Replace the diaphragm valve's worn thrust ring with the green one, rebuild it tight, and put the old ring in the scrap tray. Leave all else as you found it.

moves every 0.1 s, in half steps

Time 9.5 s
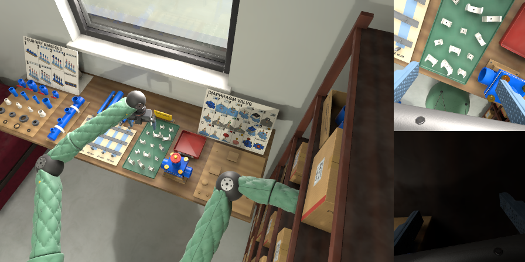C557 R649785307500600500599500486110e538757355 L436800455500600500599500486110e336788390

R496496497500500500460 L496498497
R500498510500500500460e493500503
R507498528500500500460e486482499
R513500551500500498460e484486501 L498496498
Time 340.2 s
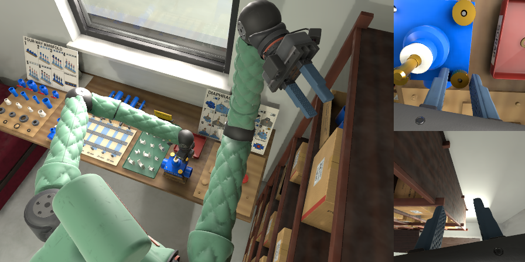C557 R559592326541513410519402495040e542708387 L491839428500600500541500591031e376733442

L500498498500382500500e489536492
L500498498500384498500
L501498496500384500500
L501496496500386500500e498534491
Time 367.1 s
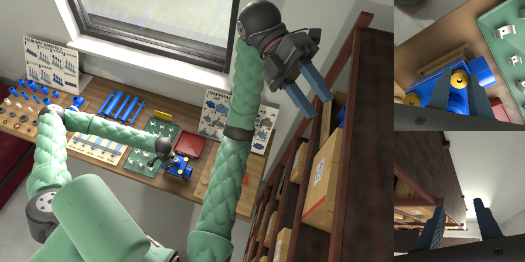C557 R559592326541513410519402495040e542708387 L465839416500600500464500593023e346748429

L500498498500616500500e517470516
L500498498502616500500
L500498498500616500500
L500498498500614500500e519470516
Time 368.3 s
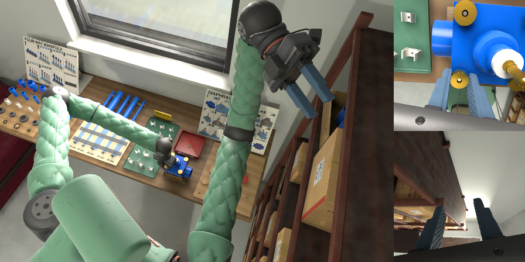C557 R559592326541513410519402495040e543708387 L465839416500600500581500441023e355727438

L500498498500616500500
L500498498500614500500
L501498496500590500500e525476509
L501498496500544500500
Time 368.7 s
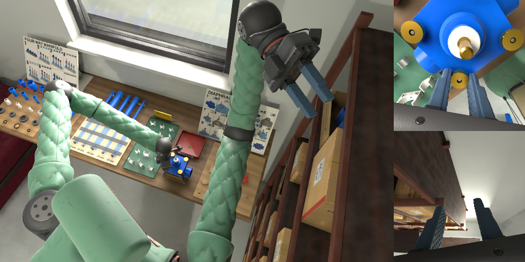C557 R559592326541513410519402495040e542708387 L465839416500600500522500403023e360720440

hold
hold
L500498498500500500515
L500498498500500500508
hold
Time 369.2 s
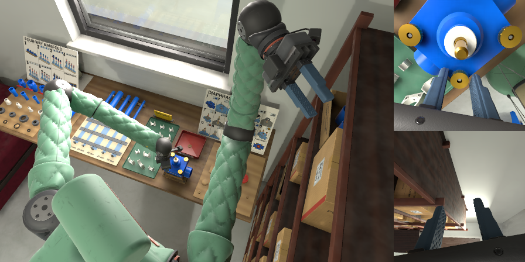C557 R559592326541513410519402495040e542708387 L465839416500600500520500402031e360719440

hold
L501496496
hold
hold
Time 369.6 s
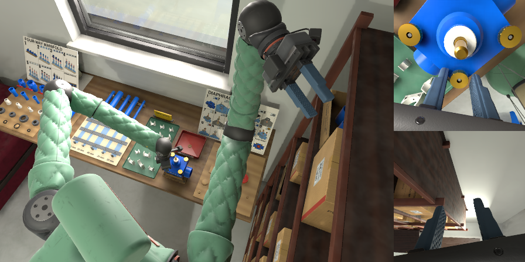C557 R559592326541513410519402495040e542708387 L465839416500600500521500402031e360719440

hold
L502498498500492500500
L502498498500452500500
L501498496500410500500e491530494
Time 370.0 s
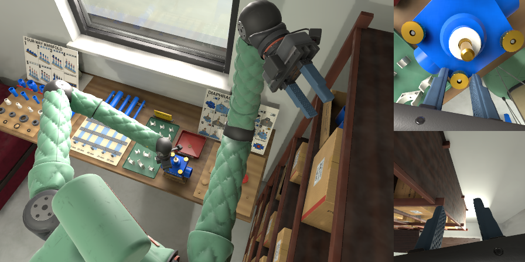C557 R559592326541513410519402495040e542708387 L465839416500600500527500404031e359721439

L499498496500388500500
L500496498502384500500
L501498496500386500500
L501498496500384500500e490538490
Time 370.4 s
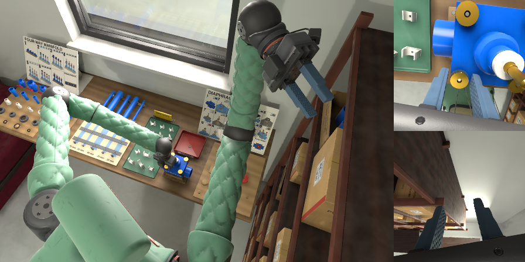C557 R559592326541513410519402495040e542708387 L465839416500600500593500462031e354728437

L500498498500384500500
L502496498502384500500
L501498496500384500500e488534489
L501498496500384500500
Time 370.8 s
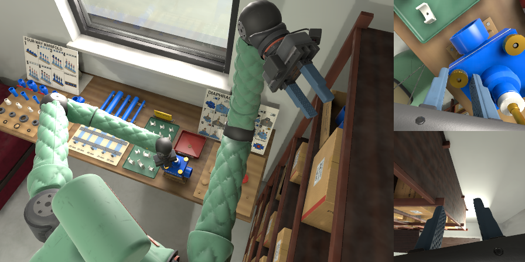C557 R559592326541513410519402495040e543708387 L465839416500600500593500536031e351735435

L500498498502386500500
L500498498502386500500e490536488
L501498496500382498500
L501498496500382498500e494534487
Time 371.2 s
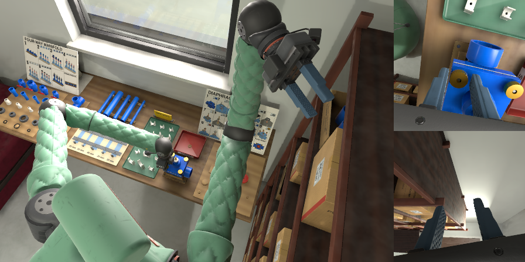C557 R559592326541513410519402495040e542708387 L465839416500600500524500597031e347742432

L501498496500386500500
L500496498500384500500
L500498498500382500500e494534487
L500498498502384500500
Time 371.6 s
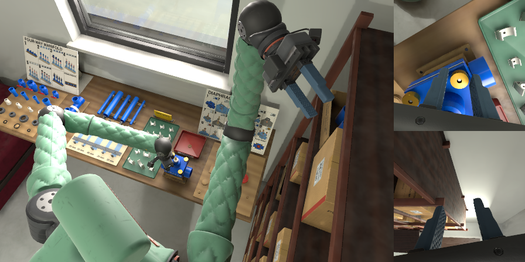C557 R559592326541513410519402495040e543708387 L465839416500600500443501582031e345749429

L502498498502386500500
L501498496500386500500e497534485
L501498496500386500500
L500498498500386500500
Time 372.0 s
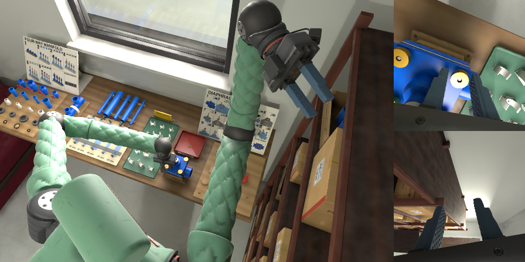C557 R559592326541513410519402495040e543708387 L465839416500600500401500511031e343756425

L501498496500386500500e499534485
L500496498500382500500
L502496498500386500484
L501498496500422500500e502522490
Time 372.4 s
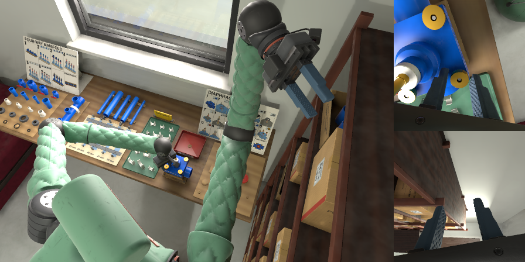C557 R559592326541513410519402495040e543708387 L465839416500600500425500434031e341763421

L501498496502466500500
hold
L500498498500504500500
L500498498500538500500
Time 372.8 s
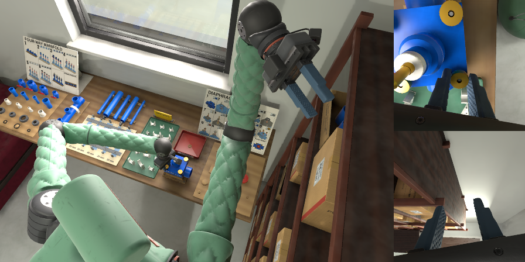C557 R559592326541513410519402495040e543708387 L465839416500600500435500424024e341764421

L500498498500584500500
L500498498500610500500e515470519
L500498498502614500500
L502498498502616500500
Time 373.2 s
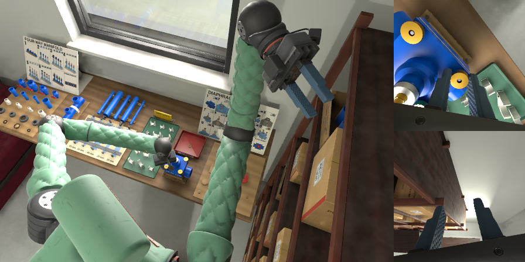C557 R559592326541513410519402495040e543708387 L465839416500600500401500485024e342758424

L500498498500614500500e515468519
L500498498500618500500
L500498498500616500500
L502498498502614500500e517468520
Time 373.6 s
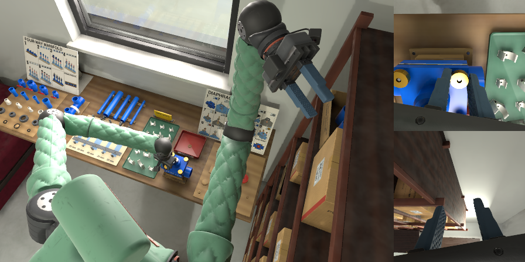C557 R559592326541513410519402495040e543708387 L465839416500600500423500564024e344752427

L502498498500616500500
L502498498500616500500
L501498496500616500500e517470516
L501498496500616500500
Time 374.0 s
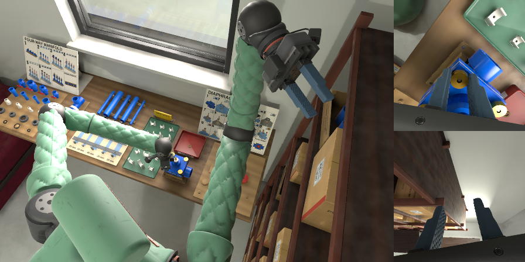C557 R559592326541513410519402495040e543708387 L465839416500600500497500600024e347744431

L501498496500618500500
L501498496500616500500e519470516
L501498496500614500500
L503498496500614500500
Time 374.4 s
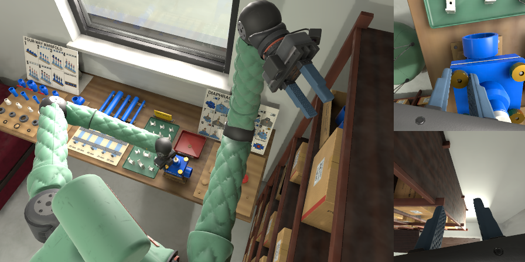C557 R559592326541513410519402495040e543708387 L465839416500600500566500575024e350737434

L503498496500616500500e522468514
L500498498500618500500
L500498498500616500500e524464515
L500498498500614500500
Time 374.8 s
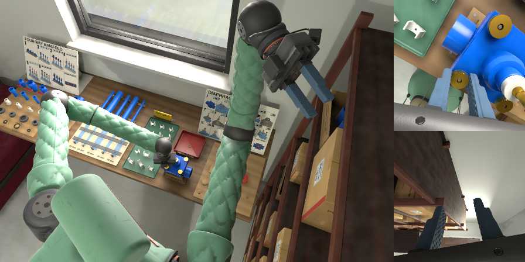C557 R559592326541513410519402495040e543708387 L465839416500600500599500489024e354730437

L500498498500616500500
L500498498500618500500e524466513
L500498498500616500500
L500498498500616500500
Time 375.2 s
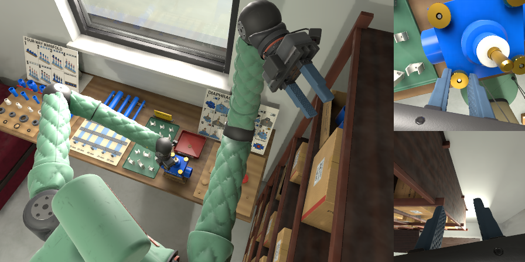C557 R559592326541513410519402495040e542708387 L465839416500600500557500418024e358723439

L500498498502588500500e527476509
L500496498502540500500
hold
hold
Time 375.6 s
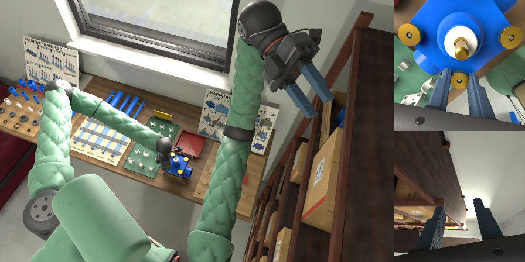C557 R559592327541513410519402495040e542708387 L465840416500600500521500402023e360719440

L500496498500500500515
L500496498500500500507
hold
hold
L501498496
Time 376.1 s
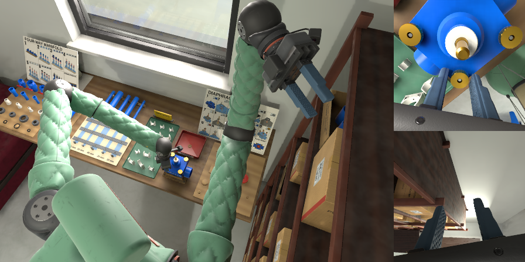C557 R559592326541513410519402495040e542708387 L465839416500600500521500402030e360719440

L501498496502470500500
L501498496500424500500
L501498496500394500500e485540491
L500498498500388500500
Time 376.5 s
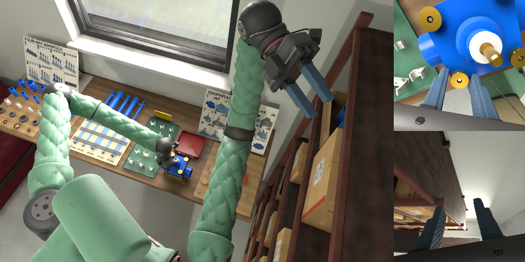C557 R559592326541513410519402495040e542708387 L465839416500600500563500422030e357724439

L501498496500386500500e487536491
L501498496500384500500
L502496498502384500500
L500498498502386500500e488536489
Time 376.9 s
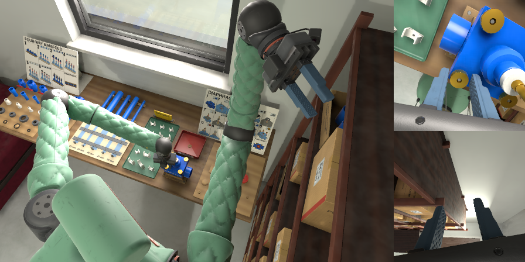C557 R559592326541513410519402495040e543708387 L465839416500600500600500497031e353731436

L501498496500386498500
L501498496500386498500
L501498496500384500500e492532490
L500498498500386500500
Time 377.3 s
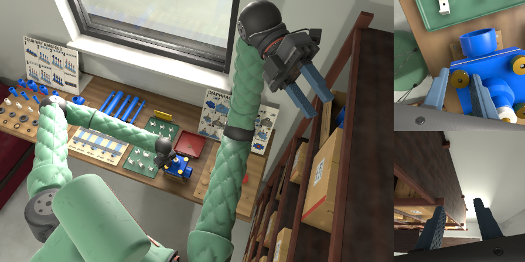C557 R559592326541513410519402495040e543708387 L465839416500600500568500573031e349738434

L502498498500388500500
L500498498500384500500
L501498496502386500500e494532489
L501498496502384500500
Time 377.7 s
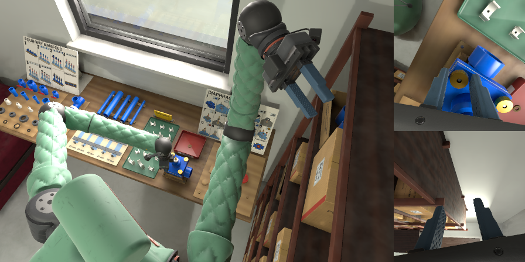C557 R559592326541513410519402495040e543708387 L465840416500600500491500600030e347745431

L502496498500384500500
L500498498500384500500e492534486
L500498498500382500500
L501498496502384500500
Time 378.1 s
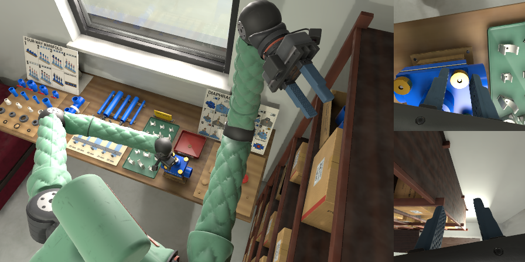C557 R559592326541513410519402495040e543708387 L465839416500600500419500558031e344752427

L501498496500384500500e497532485
L501498496500386500500
L500496498500382500500
L501498496500386500500e499534485
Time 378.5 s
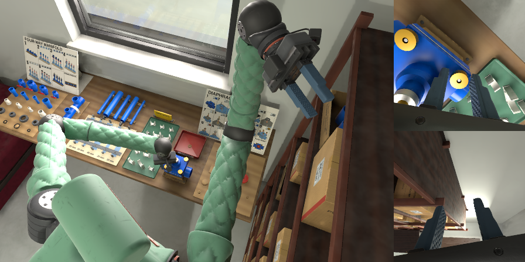C557 R559592326541513410519402495040e543708387 L465840416500600500401500488030e342759423

L500498498500384500500
L500498498500406500484
L501498496502450500500
L503496496502486502500
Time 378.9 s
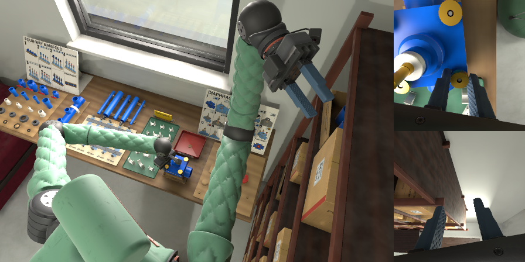C557 R559592326541513410519402495040e543708387 L465839416500600500436500424024e341765420

hold
L502498498500522500500
L500498498500568500500e508478514
L500498498500602500500
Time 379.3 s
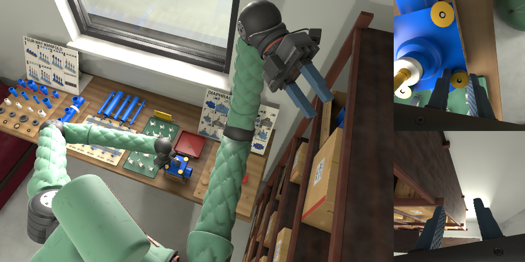C557 R559592326541513410519402495040e543708387 L465839416500600500422500438024e342763422

L500498498500616500500e512464523
L500498498500614500500
L500498498500614500500
L500498498500614500500e515466519
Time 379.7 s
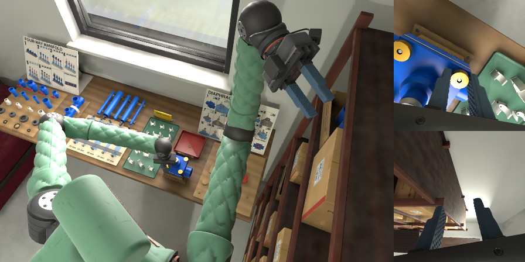C557 R559592326541513410519402495040e543708387 L465840416500600500402500518024e343756425

L500498498500616500500
L500498498500618500500
L500498498500616500500e515470517
L500498498500618500500
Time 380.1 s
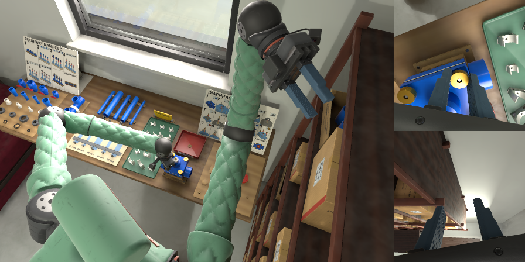C557 R559592326541513410519402495040e543708387 L465840416500600500450500586024e346748429

L500498498500614500500
L500498498500616500500e517470516
L500498498500614500500
L500496498500616500500
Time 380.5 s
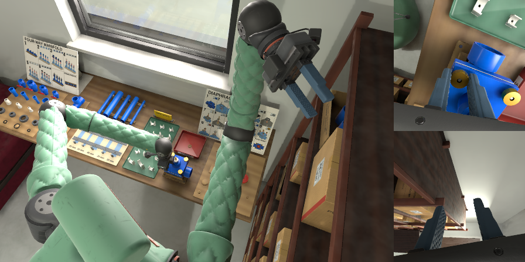C557 R559592326541513410519402495040e542708387 L465840416500600500531500595024e348742432

L500496498500616500500e519468516
L500496498500618500500
L500496498500616500500e522468514
L500498498500618500500
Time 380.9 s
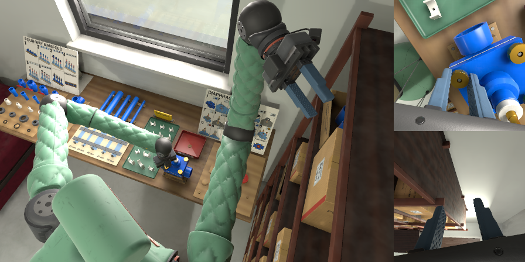C557 R559592326541513410519402495040e542708387 L465840416500600500592500539024e351735435

L500496498500618500500e526464515
L500496498500618500500
L502496498500614500500
L502496498500616500500e524468513
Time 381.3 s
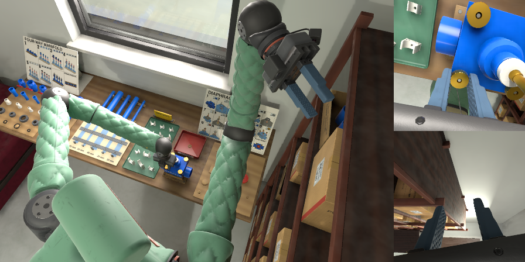C557 R559592326541513410519402495040e542708387 L465840416500600500590500456024e355728437

L501496496500616500500
L501496496500618500500e530460514
L501496496502604500500
L503496496502562500500
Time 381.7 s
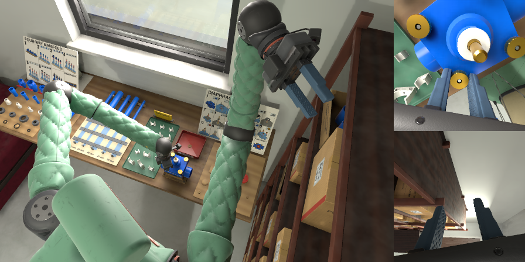C557 R559592326541513410519402495040e542708387 L465840416500600500538500408024e360720440

L501496496
hold
hold
hold
L501496496500502500514
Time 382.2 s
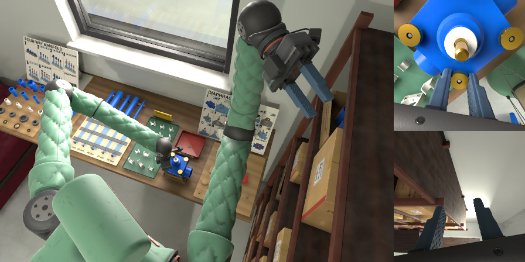C557 R559592326541513410519402495040e542708387 L465840416500600500522500402023e360719440

L501496496500502500508
hold
hold
hold
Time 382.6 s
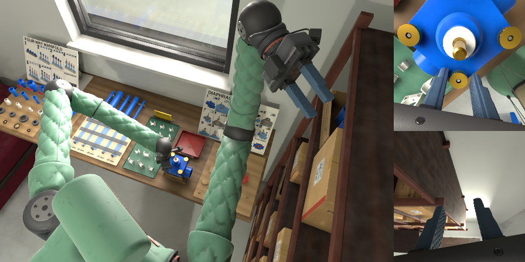C557 R559592326541513410519402495040e542708387 L465840416500600500521500402031e360719440

L500480498
L500454498
L506444491500498500500
L516452483500494500500
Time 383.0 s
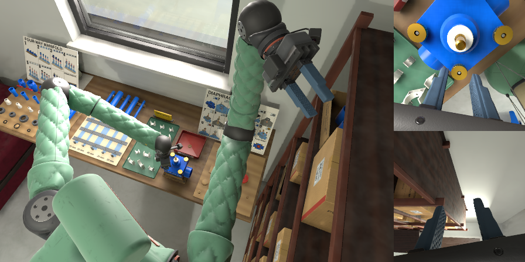C557 R559592327541513410519402495040e542708387 L465834416500600500521500402031e359715440

L537470464500488500500
L561488447500482502500e576510519
L583498449500478502500
L600500468500476500540
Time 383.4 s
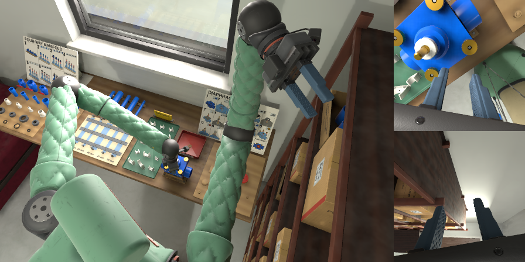C557 R559592326541513410519402495040e543708387 L477829407500600500533500406031e372716443

L615510486500472500540
L627518498500470498540
L634526503500470498529e628544500
L633532507500470500500e627544494
